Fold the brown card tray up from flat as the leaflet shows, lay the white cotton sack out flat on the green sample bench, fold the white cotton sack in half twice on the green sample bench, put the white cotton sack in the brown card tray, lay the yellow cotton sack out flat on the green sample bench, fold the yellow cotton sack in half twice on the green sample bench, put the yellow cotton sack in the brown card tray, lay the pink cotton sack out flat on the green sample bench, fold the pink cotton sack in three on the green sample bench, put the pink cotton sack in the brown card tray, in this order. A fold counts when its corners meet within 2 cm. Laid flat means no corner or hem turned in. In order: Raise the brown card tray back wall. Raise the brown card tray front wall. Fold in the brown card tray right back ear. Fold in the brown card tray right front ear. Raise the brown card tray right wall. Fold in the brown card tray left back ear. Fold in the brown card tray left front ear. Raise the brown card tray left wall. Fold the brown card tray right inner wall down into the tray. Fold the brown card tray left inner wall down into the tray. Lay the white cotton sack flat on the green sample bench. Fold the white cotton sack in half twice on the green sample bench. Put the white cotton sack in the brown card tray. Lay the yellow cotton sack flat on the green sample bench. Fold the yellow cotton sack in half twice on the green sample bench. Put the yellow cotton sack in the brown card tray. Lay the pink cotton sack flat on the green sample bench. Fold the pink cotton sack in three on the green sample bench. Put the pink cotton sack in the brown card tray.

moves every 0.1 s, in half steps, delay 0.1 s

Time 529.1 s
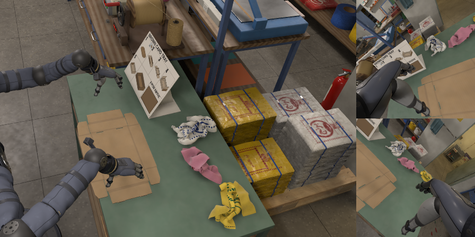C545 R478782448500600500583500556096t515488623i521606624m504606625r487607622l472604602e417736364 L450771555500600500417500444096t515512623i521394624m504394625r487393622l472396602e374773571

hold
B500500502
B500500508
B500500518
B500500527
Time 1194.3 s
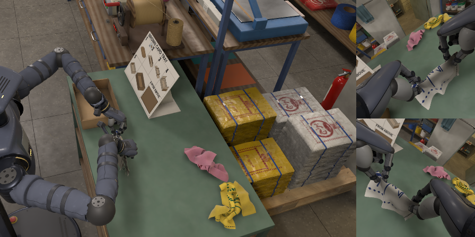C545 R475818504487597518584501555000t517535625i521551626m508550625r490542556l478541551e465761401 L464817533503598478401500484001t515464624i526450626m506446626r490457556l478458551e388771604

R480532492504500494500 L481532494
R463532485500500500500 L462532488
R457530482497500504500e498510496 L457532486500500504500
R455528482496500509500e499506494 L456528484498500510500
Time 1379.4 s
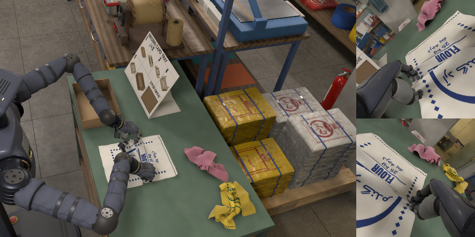C545 R499850496503600501594497535000t515538624i524547625m506547625r490543556l478542551e466788407 L477850549502600501406502465026t515471624i524433626m506429625r490460566l479461560e402770594

Lt500497500i500506500m500505500
Lt500497500i500506500m500505500
Lt500497500i500506500m500505500
L500500500t500496500i500506500m500505500
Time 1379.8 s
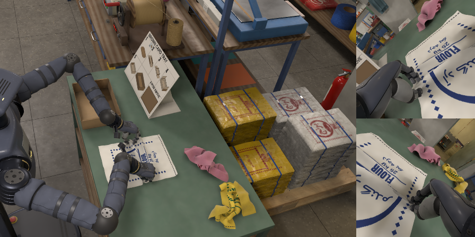C545 R499850496503600501594497535000t515538624i524547625m506547625r490543556l478542551e466788407 L477850549502600501407502465015t515467624i524440626m506436625r490460566l479461560e402770594

Lt499496500i500506500m500505500
Lt499496500i500506500m500505500
Lt500496500i500507499m500505500
Lt500496500i499507498m500505500
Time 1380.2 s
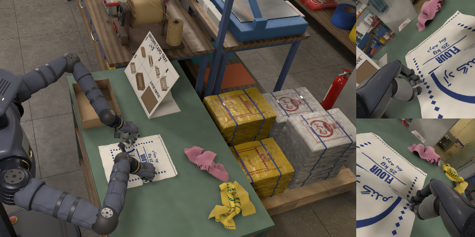C545 R499850496503600501594497535000t515538624i524547625m506547625r490543556l478542551e466788407 L477850549502600501407502465004t515463624i524447626m506442625r490460566l479461560e401769594

L501500502t500495500m500505500
Lt500493500m500505500
Lt501494500m500506500
Lt501497499m500507499
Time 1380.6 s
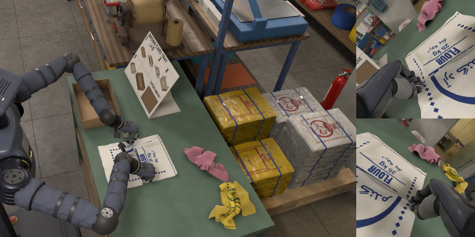C545 R499850496503600501594497535000t515538624i524547625m506547625r490543556l478542551e466788407 L477850550502600501406502465000t514462626i525450626m506447626r490460566l479461560e401769595

Lt502486495i498506498m500506496r500499499l500500499
Lt502477491i497510496m499510493r500500497l501500497
Lt503469488i496512495m498513492
Lm498513493r500500497l501499497
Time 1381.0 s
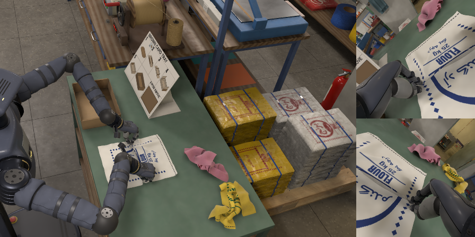C545 R499850496503600501594497535000t515538624i524547625m506547625r490543556l478542551e466788407 L477850550502600501407502465000t514462626i525451625m507448626r490460565l479461558e401769595

Lr500500497l501500497
Ll500500498
Li494512495r500500497l500500498
R500498500t505537480i493482490m497482488 L502496499m496514492r499500497l500500498
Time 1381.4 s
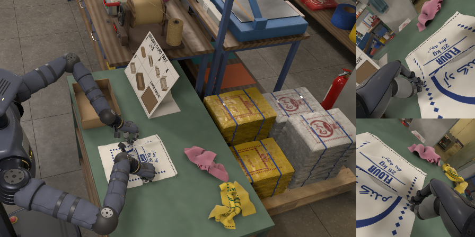C545 R499850496503600501594497535000t515538624i524547625m506547625r490543556l478542551e466788407 L477850550502600501407502465000t515461626i526451625m509447627r491460561l479461555e401769595

R500486500t505533484i494484492m498484490 L502486499l500499498
R500472500t504531486i494485493m498485491 L501472502r500499498l500499498
R499456498t504529487i495486493m498486492 L499458503r500499498
R497452499t503527488m498487492 L500456500t503470488l500499499
